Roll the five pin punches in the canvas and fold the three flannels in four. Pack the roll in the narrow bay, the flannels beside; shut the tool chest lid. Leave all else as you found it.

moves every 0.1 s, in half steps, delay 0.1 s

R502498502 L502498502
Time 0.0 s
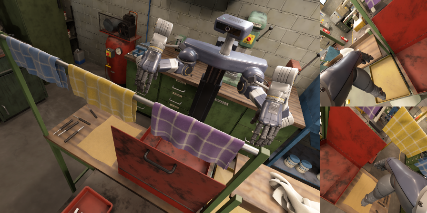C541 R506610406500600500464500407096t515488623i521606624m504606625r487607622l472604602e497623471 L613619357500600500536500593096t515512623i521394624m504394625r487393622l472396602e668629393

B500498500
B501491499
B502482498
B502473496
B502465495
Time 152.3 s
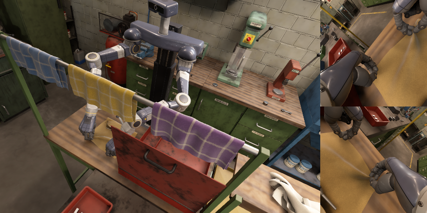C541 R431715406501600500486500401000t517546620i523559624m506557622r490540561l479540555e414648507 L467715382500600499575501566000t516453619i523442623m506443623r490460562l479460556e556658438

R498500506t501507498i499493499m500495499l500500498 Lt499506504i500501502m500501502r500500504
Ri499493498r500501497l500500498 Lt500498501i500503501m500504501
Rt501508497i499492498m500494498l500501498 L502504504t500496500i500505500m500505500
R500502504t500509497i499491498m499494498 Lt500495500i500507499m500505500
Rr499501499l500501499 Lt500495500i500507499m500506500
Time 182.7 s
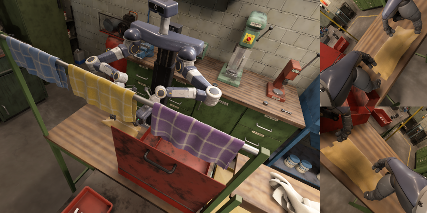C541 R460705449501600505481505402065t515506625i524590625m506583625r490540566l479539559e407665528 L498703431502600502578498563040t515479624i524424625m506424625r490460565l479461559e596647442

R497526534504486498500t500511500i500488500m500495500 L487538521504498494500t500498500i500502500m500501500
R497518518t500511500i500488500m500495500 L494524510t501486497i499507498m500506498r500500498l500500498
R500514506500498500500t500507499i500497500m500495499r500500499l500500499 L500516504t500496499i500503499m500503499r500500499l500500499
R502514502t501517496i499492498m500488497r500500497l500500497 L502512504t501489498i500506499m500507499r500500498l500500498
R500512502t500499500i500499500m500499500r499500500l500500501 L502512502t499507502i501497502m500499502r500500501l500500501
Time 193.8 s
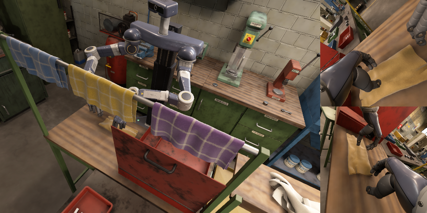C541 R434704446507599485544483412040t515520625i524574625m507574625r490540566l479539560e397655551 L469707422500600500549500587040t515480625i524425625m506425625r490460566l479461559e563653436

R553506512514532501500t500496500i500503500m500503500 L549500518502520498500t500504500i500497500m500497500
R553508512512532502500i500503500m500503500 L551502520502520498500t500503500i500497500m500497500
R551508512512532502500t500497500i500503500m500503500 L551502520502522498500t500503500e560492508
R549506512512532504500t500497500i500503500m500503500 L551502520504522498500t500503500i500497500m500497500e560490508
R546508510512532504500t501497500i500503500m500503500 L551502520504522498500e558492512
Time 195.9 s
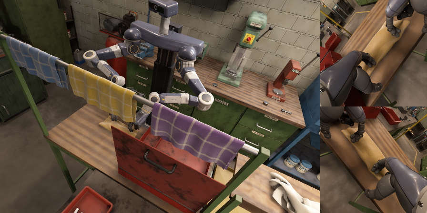C541 R459714452501600505489505401056t515511625i524582625m506582625r490540566l479539560e403657530 L494715431503600503577496564056t514489625i524418626m506418625r490460566l479461559e591654442

R502502504 L502504506i500499500m500499501
R504502508 L504504508
R504502512 L506506512
R507502514 L509506518
R509502516 L509504520
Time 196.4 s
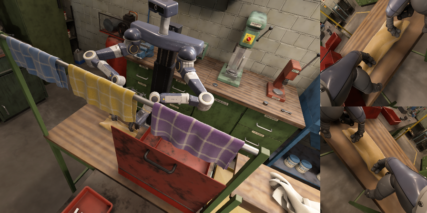C541 R459714454501600505489505401056t515511625i524583625m506583625r490540566l479539560e403658531 L495715432503600502577496564057t514489625i524417626m506416625r490460566l479461559e592655443

R509502516i500499500 L511504518
R507502516m499500500 L511504516m501501501
R507502516 L511504516m501502500e502494498
R509502516e498498502 L509504518e502494498
R509502516 L509504518
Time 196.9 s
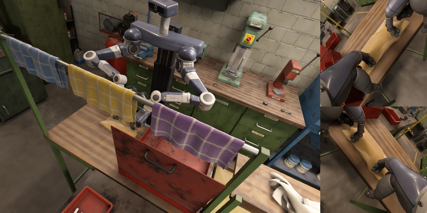C541 R461714457501600505489505401057t515511625i524583625m506583625r490540566l479539560e402659531 L497715436503600502577496564057t515489625i524417626m507417625r490460566l479461559e594655443

R507502516 L509504518i500501500m500502500
R509502516m501499501 L509504518
R509502516i500498500 L509504518
R507502516 L511504518m499502501
R507502516 L511504516
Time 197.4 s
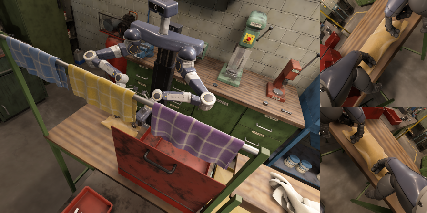C541 R463714460501600504489505401056t515511625i523582625m507583626r490540566l479539560e402659532 L499715440503600503577496564057t515489625i524417625m507417625r490460566l479461559e596656444

R507502516m500499500 L509502516
R504492512 L507492514m500502500
R502480508i501500500 L506480510
R502470504i500501500 L504470504
R504468504e496480492 L502470504m500499500
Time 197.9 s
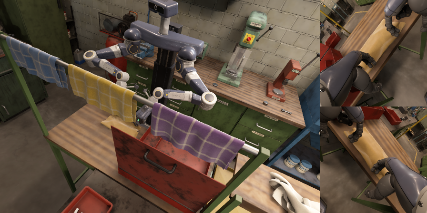C541 R464711462501600505489505401055t515511625i524581625m507582626r490540566l479539560e402658533 L500711442504600503577495564056t515489625i524418626m506419626r490460566l479461559e597654444

R502474504e496480494 L500474504
R500482502m500501500 L502482504
R500490502 L502490502
L500496502
hold
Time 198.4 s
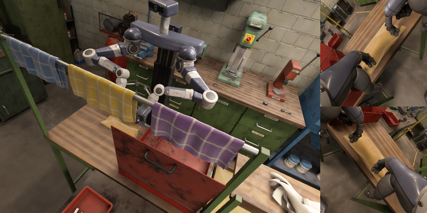C541 R464706463501600505489505401056t515511625i524582625m507583626r490540566l479539560e401655532 L500707442504600503577495564056t515489625i524418626m506418626r490460566l479461559e597652444

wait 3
R500500502
L500500504
hold
R500500502
L500498502
hold
R498498496500496500500 L498500502496498500500m500499500
R495496486498490500500 L496502506492494504500
R493494472498484500500t500501500m500499500 L494506508488488510500t500501500i500499500e496524504
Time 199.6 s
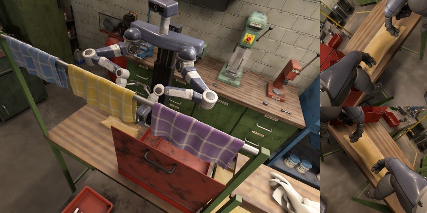C541 R464707462501600505491505401056t515511625i524582625m507583626r490540566l479539560e401655532 L500707443503600501576497565056t515489625i524418626m506418626r490460566l479461559e596653444

R490494460498476500500 L492506510483484515500m500499500
R490492452498472498500t500503500i500498500m500498499 L488508512479480517500i500498500m500499500
R488490450496470498500t500501500i500499500m500499500e498476490 L487508515479478517500
R488490450496470498500e500476488 L487508515479480517500t501501500m500498500
R486490451496472500500 L486508513477480517500
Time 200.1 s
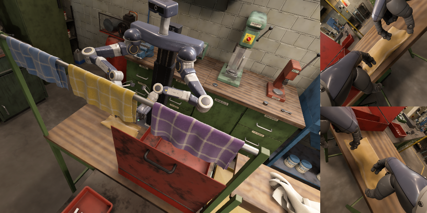C541 R461705450500600503516503401053t515513625i524581625m507581625r490540566l479539560e400649530 L497709445490598484562519576058t515490625i524416626m506417626r490460566l479461559e592666447

R486490453496472500500m500499500 L486508513477480517500t500502500i500499500
R488492452496470498500 L486510513479478517500
R494494450496470498500t500503500i500498500m500498500 L486510511479482517500i500498500m500499500
R500498450498468500500t500508499i500496500m500496499r500500498l500500498 L484512511479490515500t500501500i500499500e468528507
R510500450498466500500t500502500i500499500m500498500r499500500l501500500 L482512511478496511500t500501500i500499500m500499500
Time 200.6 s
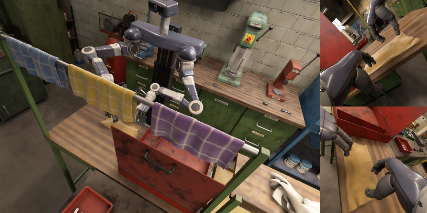C541 R458703434500600501545501411048t515516624i524579625m507579625r490540565l479539559e403649523 L492712447478589460543545578062t515492625i524414626m506414626r490460566l479461559e583679451

R516504447498466500500t500499500m500501500r500500501 L482514509478498511500
R516504447498466500500i500501500m500501500r500500501l500500501e538510446 L482516509478500511500t500501500i500499500m500499500
R516504447498466500500e542508442 L480516509480500511500t500501500
R516506449498466502500t499500500i500499500m500499500e550510442 L480516509480500511500t500502500i500499500m500499500
R516508449498466502500t500501500e556510440 L484516507480500511500t500501500
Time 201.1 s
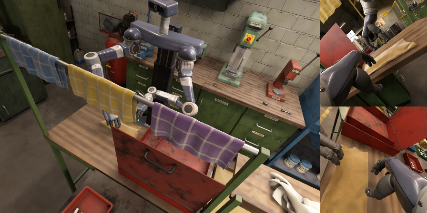C541 R462704421501600501569500428049t515515624i524579625m507579625r490540566l479539560e414652508 L486716449471578445537562569064t515493625i524414626m506414626r490460566l479461559e576684454

R512512459500472500500i500499500e552506450 L488516504482502509500
R509520478500484500500 L490520502490500504500
R504524490498492500500 L492518502496500502500
R502530498 L494516502
R500528502 L498514498
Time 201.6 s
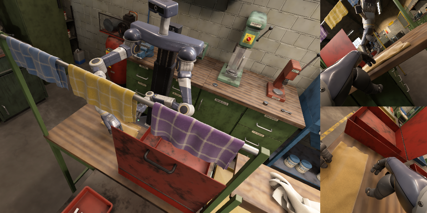C541 R464710413501600501581500441047t515516624i524578625m507578625r490540566l478539560e423655500 L483720449466570437533571562065t515493625i524413626m506413626r490460566l479461559e573687455

R500522502 L500512498
R500512500 L500506500
R502504502
hold
L502500502
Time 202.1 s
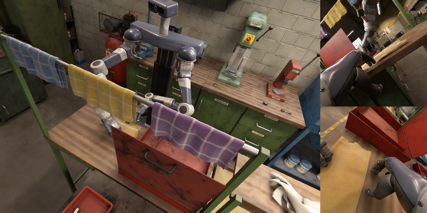C541 R464714413500600500581500441047t515516624i524578625m507578625r490540566l478539560e424657500 L483722449466571438534571562065t515493625i524413626m506413626r490460566l479461559e573687456

hold
R500498504
R502500510
R505500516
R505500522 L502498506
R507500524 L507498514
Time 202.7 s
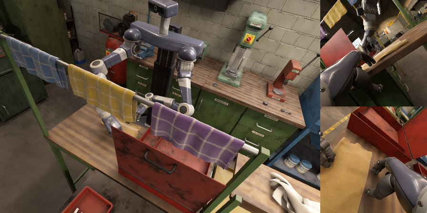C541 R465714415500600500581500441047t515516624i524578625m507578625r490540566l478539560e421658502 L483722449467571437534571562065t515493625i524413626m506413626r490460566l479461559e573687456

R511500524 L511500520
R513498524e488496510 L511500522
R513498524 L511498522
R511498524t501499500 L511498522
R511500524 L511498522
